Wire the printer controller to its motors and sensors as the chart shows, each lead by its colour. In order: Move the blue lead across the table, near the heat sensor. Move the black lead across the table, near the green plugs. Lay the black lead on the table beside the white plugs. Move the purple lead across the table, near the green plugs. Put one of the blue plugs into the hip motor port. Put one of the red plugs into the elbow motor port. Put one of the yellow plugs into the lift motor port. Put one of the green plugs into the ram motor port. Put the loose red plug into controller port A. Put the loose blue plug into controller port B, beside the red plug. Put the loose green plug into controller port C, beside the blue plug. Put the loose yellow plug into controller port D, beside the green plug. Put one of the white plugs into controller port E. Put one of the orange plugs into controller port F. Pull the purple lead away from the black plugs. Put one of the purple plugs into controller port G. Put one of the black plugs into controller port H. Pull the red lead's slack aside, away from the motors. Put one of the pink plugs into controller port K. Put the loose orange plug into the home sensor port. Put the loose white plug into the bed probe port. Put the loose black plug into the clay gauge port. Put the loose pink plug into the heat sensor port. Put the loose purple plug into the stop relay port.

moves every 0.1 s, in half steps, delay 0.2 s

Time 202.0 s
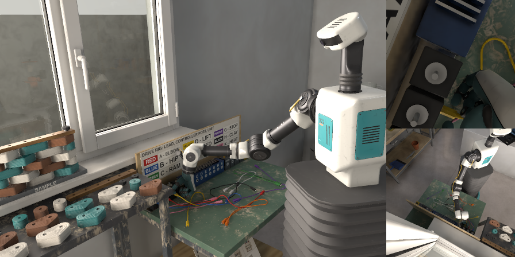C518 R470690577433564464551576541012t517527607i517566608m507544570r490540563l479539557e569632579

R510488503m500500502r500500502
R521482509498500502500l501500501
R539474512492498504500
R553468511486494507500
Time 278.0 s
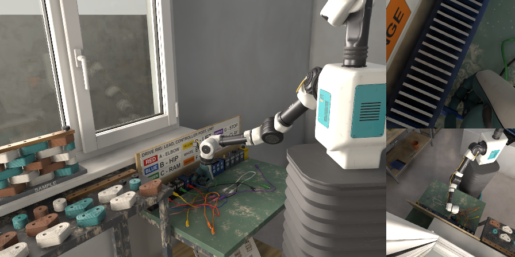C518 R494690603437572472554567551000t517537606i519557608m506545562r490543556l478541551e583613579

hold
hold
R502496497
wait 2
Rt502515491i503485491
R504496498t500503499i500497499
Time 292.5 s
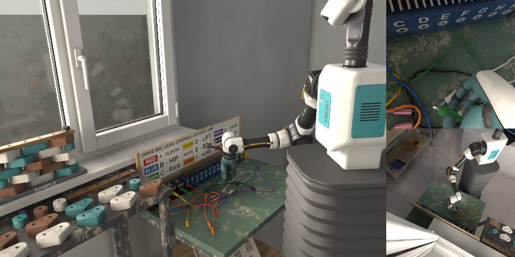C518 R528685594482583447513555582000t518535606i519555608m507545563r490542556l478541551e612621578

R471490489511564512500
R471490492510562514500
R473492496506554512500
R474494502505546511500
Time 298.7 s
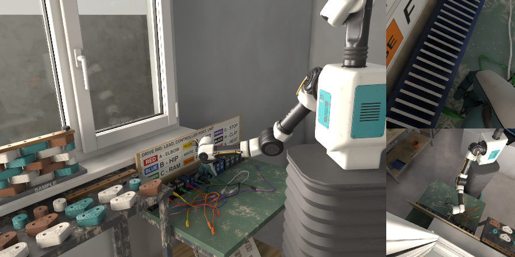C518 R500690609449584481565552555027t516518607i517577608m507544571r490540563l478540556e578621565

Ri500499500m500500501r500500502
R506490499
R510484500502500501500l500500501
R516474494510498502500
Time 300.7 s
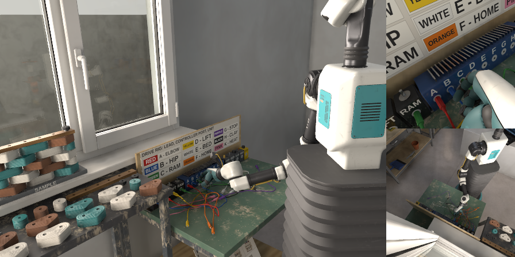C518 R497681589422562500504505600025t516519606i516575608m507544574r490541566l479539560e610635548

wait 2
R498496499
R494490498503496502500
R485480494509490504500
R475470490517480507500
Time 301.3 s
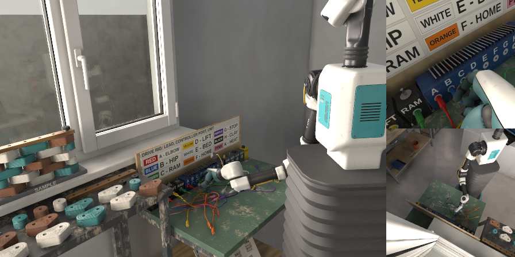C518 R497680589422562499503505600025t516519606i516575608m507544574r490541566l479539560e610635548

R465462480522472510500
R460458470526464511500
R458460459529456508500
R462470446531450505500
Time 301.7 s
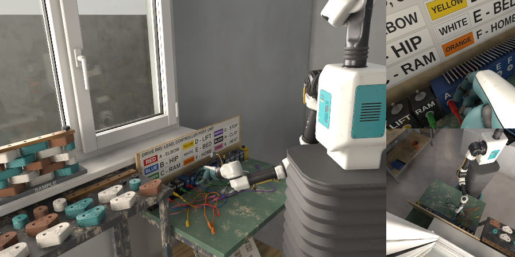C518 R492674587419558494488493599025t516519606i516575608m507544574r490541566l479539560e610634551

R469484437533444498500
R479500432532442493500
R491514433528444488500
R502528438524448483500
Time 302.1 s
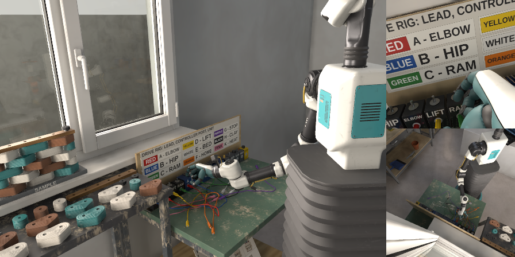C518 R484670575423560480456472585025t516519606i516575608m507544574r490541566l479539560e609633555

R512536448524454480500e497488525
R519538459520460478500e499488526
R521536470517470480500e498490523
R518528481511478484500
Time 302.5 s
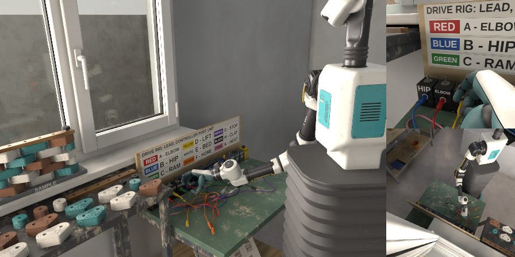C518 R486677564440573468427466560025t516519606i516575608m507544574r490541566l479539560e608631560

R512516489507488490500
R506504495503494495500
hold
hold
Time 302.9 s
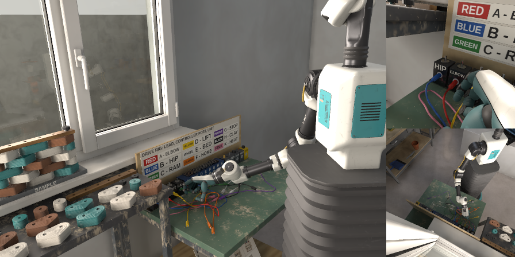C518 R489683561451580466417470548025t516519606i516575608m507544574r490541566l479539560e608630562

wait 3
R500494497
R500492497
hold
hold
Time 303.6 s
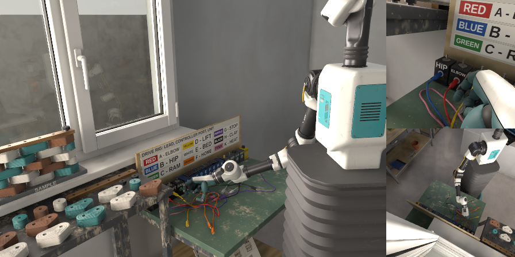C518 R489683560452581466417470547025t516519606i516575608m507544574r490541566l479539560e608630562

hold
R500498493501496498500
R496498488503490495500
R493498475509482491500
R487496466512474486500
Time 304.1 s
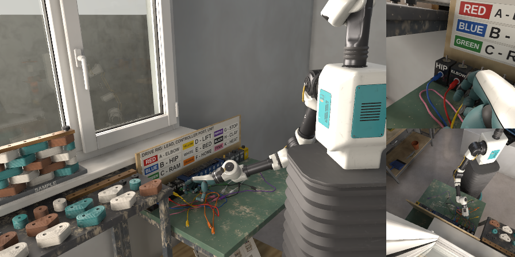C518 R489683560453581466416471546025t516519606i516575608m507544574r490541566l479539560e607630562

R485500451514466480500
R482502439516460474500
R482506431516460470500
R482508431517464468500
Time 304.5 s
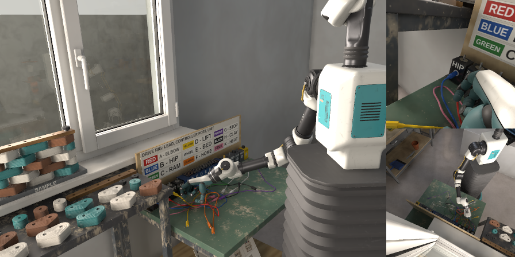C518 R487684552468588465406477527025t516519606i516575608m507544574r490541566l479539560e600629562

R490516442515474469500
R494522452510484475500
R499522470506492485500
R500518483
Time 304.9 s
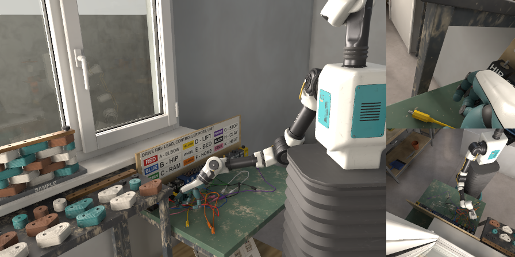C518 R485688540495595470400496504025t516519606i516575608m507544574r490541566l479539560e588629556

R501508491
hold
hold
hold
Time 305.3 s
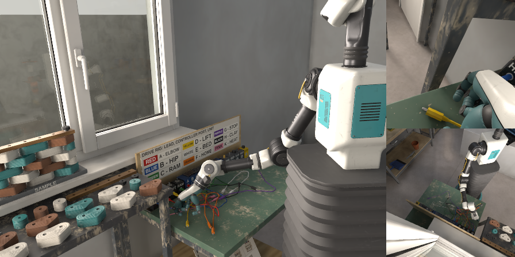C518 R485691537500596472400500501025t516519606i516575608m507544574r490541566l479539560e587629554

hold
hold
R502498501
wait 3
R500506490500498500500t501504500i501495500
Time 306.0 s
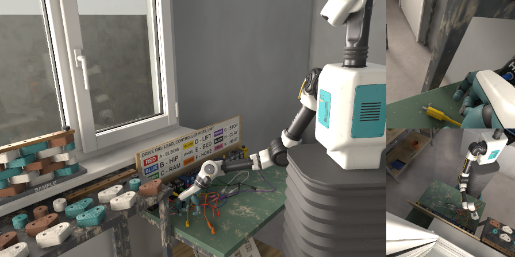C518 R485691537500596472400500502025t516519606i516575608m507544574r490541566l479539560e587629554

R499516484
R499524480500498500500i501495500
R499526484502498501500i500495500
R499524487t500501500i500495500
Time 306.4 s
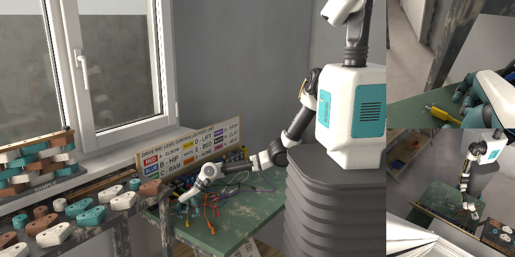C518 R485694535500596472400500500019t517523606i517570608m507544574r490541566l479539560e585629552

R500518493t500503500i500495500
R501510496t500504500i500495500
Rt500504500i500495500
Rt501504500i501495500
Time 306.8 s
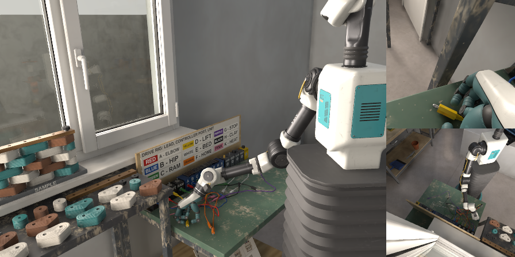C518 R485699534500596472400500500013t517526606i518564608m507544574r490541566l479539560e584629550

R502498497t501504500i501495500
Rt500504500i500495500
R501498498t500504500i500495500
Rt500504500i501495500
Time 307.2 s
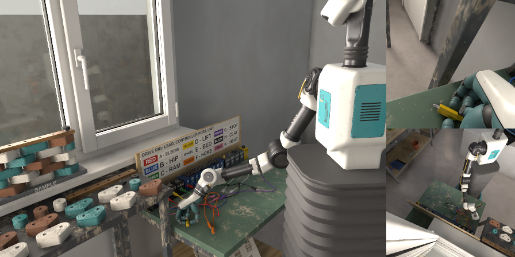C518 R485699534500596472400500500005t518530606i518558608m507544574r490541566l479539560e584629550

Rt500503499i501496498
Rt501512494i502488492m500500497r500500497l500501498
Rt502520487i504482485l501500497
Rt503522486i503480484m500500497r500500497l501501497
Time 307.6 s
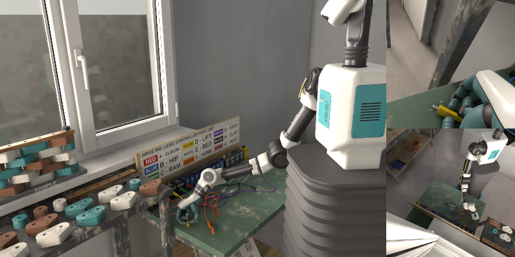C518 R485699534500596472400500500002t518533606i520555608m507544573r490541566l478539559e584629550

Rt504523486i502479484m500500497r500500497l501501497
Rt504518490i503482489m500500497r500500497
Rt503513493i503485492m500500497r500500497l500500498
R503492500t502509495i502489494m500500497r500500497l500500498
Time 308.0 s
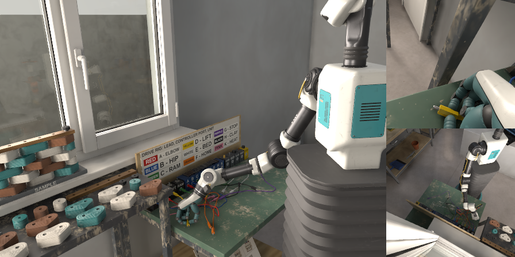C518 R485699534500596472400500500000t517535606i519555607m507544569r490541561l479540555e584629550

R502482501502498501500m500500497l500500498
R504466505507490505500i502488493m500500497r500501497l500501498
R506452512514478508500
R512444518522466510500m500501497l500501498
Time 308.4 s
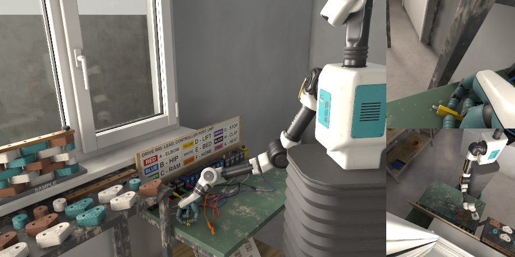C518 R485696534499596474400499497001t518534606i520556608m507544565r490541558l479540553e585629551

R513444524530456513500r499501499
R517448524533450516500
R518452527535448517500t502512493i500486491r500501499
R521456527534450514500t502511494i500487492r500501499
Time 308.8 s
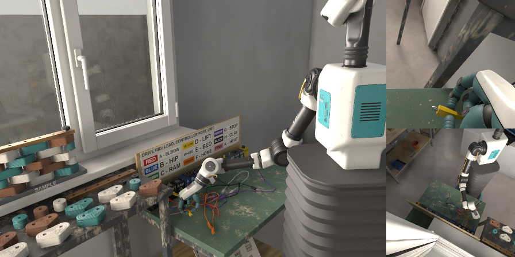C518 R487686540495600492405493469001t518534606i521555608m507545563r490542556l478541551e589629556

R518456527536450515500t502510495i500488493
R518458527536450515500
R521460527537450514500
R521462527538450512500
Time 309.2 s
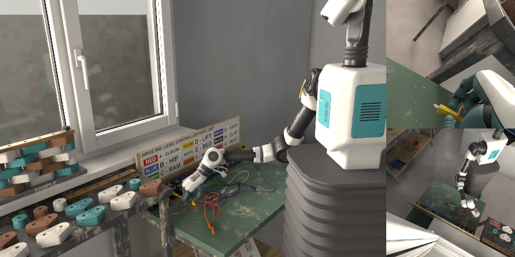C518 R490678546484598513422495437001t518534606i520555608m507545563r490543556l478542551e593627562

R519462528538450512500
R521466529539450510500
R523468530539450510500
R523470530539450507500
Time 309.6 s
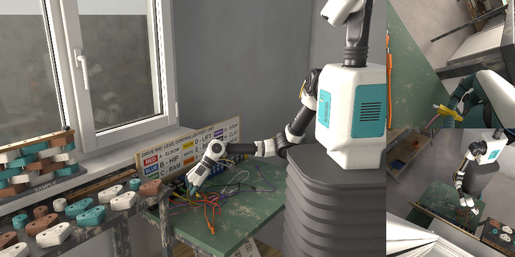C518 R494671553468590530448510415001t518534606i520555608m507545562r490543556l478542551e596625568

R524474529539450507500
R523476530540450506500
R524480532538450505500
R523482533538450502500
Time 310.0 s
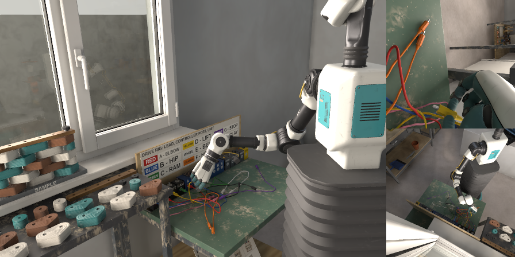C518 R497666559451578539478532408001t518534606i520555608m507545563r490543556l478542551e599622575

R524486532539448500500
R523488533539448500500
R525492534537448499500
R526496536537448496500
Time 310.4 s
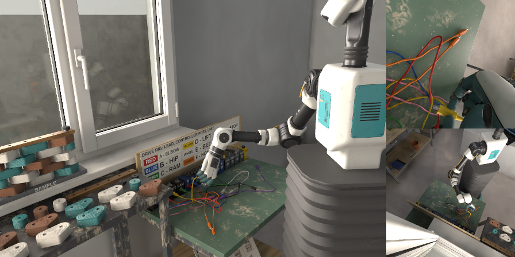C518 R501663566437568538509555417001t518534606i520555608m507545563r490543556l478542551e602618580

R526498536538448495500
R526504536536448494500
R528508537535446492500
R527514538534446490500
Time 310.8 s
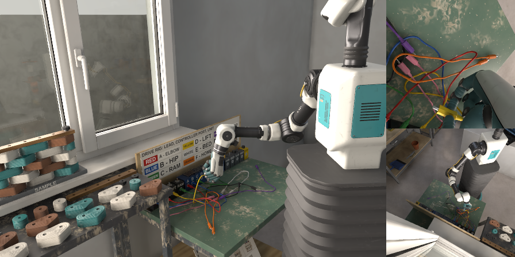C518 R506663573426561529537573442001t518534606i520555608m507545563r490543556l478542551e605614586

R527518541534446487500
R529522542534448487500
R528526544532446486500t502511494i501487492
R529530542530446485500
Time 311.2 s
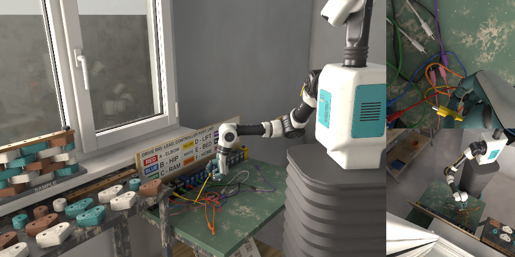C518 R512666581423562515558578478001t518534606i520555608m507545563r490543556l478542551e608611589

R528530544529446483500t503513493i502486491
R527530541527446482500t502512494
R525532542527444482500t502513493
R521532539525444481500t502515491i504485490
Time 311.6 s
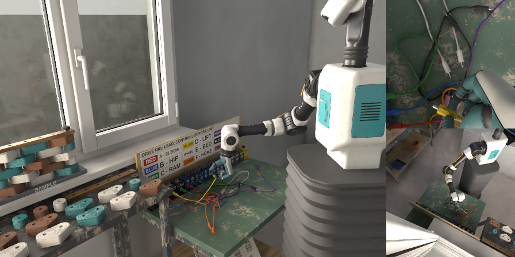C518 R517673589427568499567572517001t519534606i519555608m507545562r490543556l478542551e611609591

R519532540523446482500t502515492
R513530538519454484500t501511494i502488493r500501499
R506526533515462486500i502489494
R498518528510474490500t501510495
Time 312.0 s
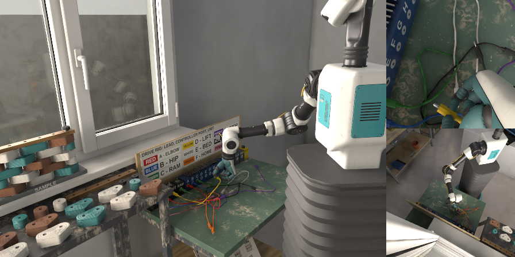C518 R522681597439578486563559551001t520534606i519555608m507545562r490543556l478542551e611609591

R492512519506486495500i500488492
R492506511
hold
R497496500500500500500i503489493
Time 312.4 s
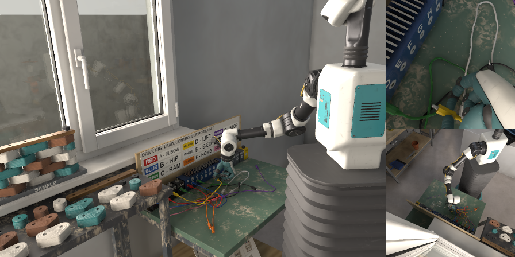C518 R521684601445581482558553561001t520534606i518555608m507545562r490543555l478542551e609610590

hold
hold
R493498507502496501500
R484500516503490502500
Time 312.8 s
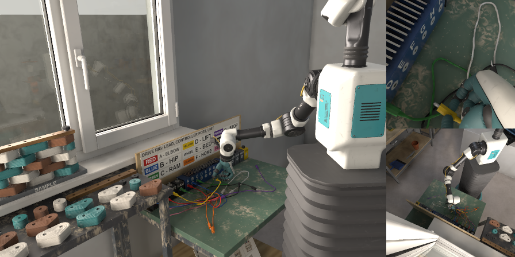C518 R520684602445581482558553561001t520534606i519555608m507545562r490543555l478542551e608610590

R472504527503484502500
R467508530503484502500
R465514532503484502500
R468518529502486504500t500513493i503486491
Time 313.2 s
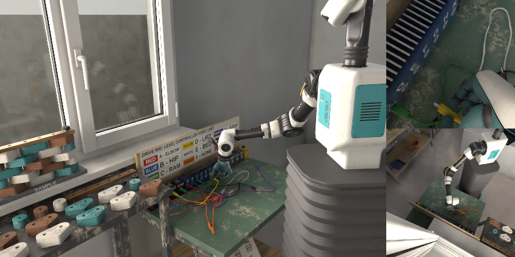C518 R516686606446581478552553567001t520534606i519555608m507545562r490543555l478542551e604611589

R474518523t500515492i504484490
R480514518t500517490i504482488
R489508509t500518489
Rt499514493i503486492m500500499l500501499
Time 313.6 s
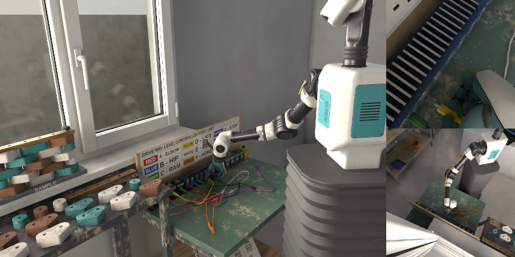C518 R510690611446580475547553570001t520534606i519555608m507545562r490543555l478542551e598612587

Rt499512494i502488493l500501500
Ri503487493
Ri502487492m500500501
hold
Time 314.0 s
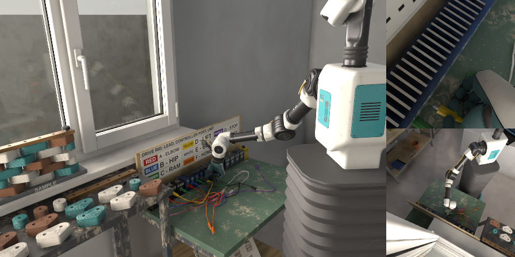C518 R509690612446580476547553570001t518534606i520555609m507545562r490543555l478542550e597612586

hold
hold
hold
hold
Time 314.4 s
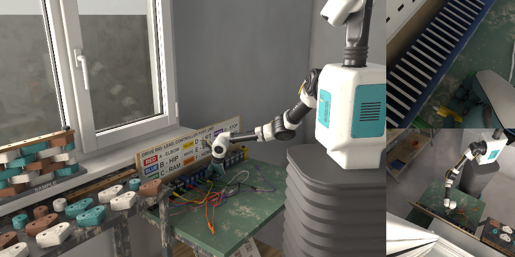C518 R510690612446580476547553570001t518534606i519555609m507545563r490543555l478542551e597612586

hold
R499496502498508496500
R497496505496516495500
R494496505496514495500
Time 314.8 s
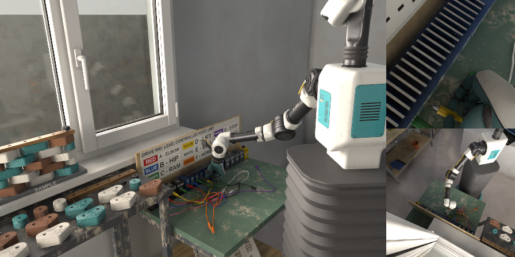C518 R510690612446581476549553569001t518534606i519555609m507545563r490543555l478542551e597612586

R494496505
R494496505
R493496507
R495496504
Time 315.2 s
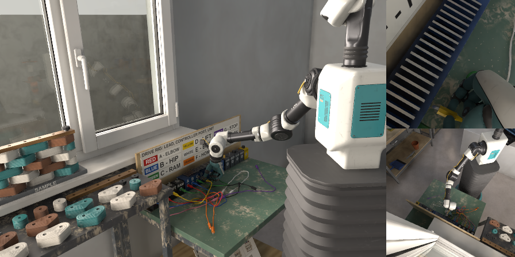C518 R508690614446581478554553565001t518534606i519555609m507545563r490543555l478542551e593612585

hold
Rt501513493i502485491r500500501
Rt502516491i503483489l500499500
Rt502518490i503481487
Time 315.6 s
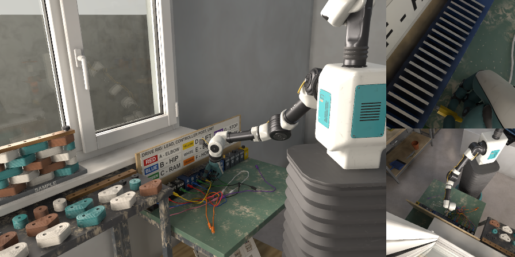C518 R508690614446582478554553565001t518534606i519555609m507545563r490544555l478542551e592612585

R498494499502500501500t502521487i504479484
R497496500t503523485i505477482
R496496502t503524484i505476481
hold
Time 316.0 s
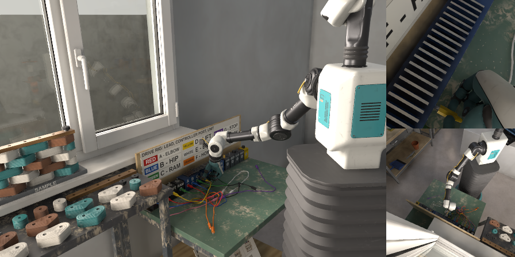C518 R508690614446581478554553565001t518534606i519555609m507545563r490543556l478542551e592612585

R497494500
hold
hold
R493494503497508498500
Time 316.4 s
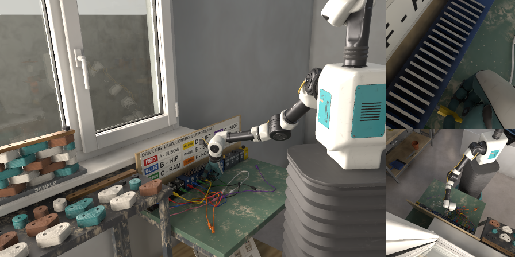C518 R507690614446581478554553565000t518535607i519555609m507545563r490543556l478542551e592612585

R489492505495514494500
R485492507493516493500
R484492509496514492500
R482492512496512495500
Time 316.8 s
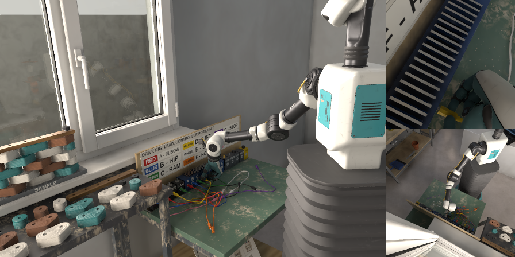C518 R507690615447583479560553559000t516535606i519555609m507545563r490543556l478542551e588611584

R482492512498510496500
R484492513
R488494506
R495494504502494504500
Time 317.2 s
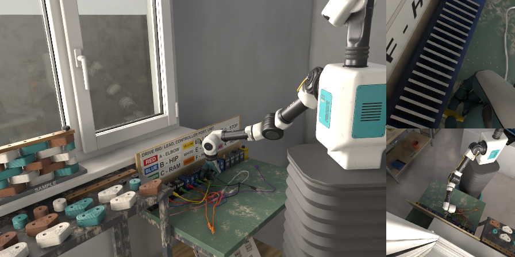C518 R506690616449584481566552554000t515535606i519555609m507545563r490543556l478542551e583610583

R498496499505488506500
R502498497507484507500
R503498495507484507500
R503496495505488506500
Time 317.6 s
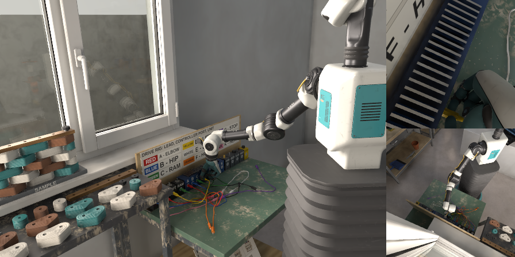C518 R506690616448583480561553559000t516535607i519555609m507545563r490543556l478542551e587611584

hold
hold
hold
Rt501513493i502486492
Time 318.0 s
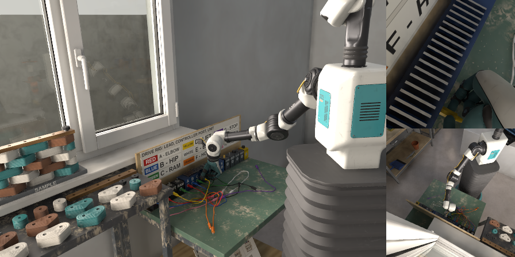C518 R506690616447582479557553563000t518535607i519555609m507545563r490543556l478542551e589611585

R502496497t499500500i500499500
Rt500498500i500502500
Rt500495501i499504499
Rt499491499i498511498m500499503r500499502l500499501
Rt499491499i498511498m500499507r500498506l501498505
Rt500498499i499506499m500498507r500499504l501499504
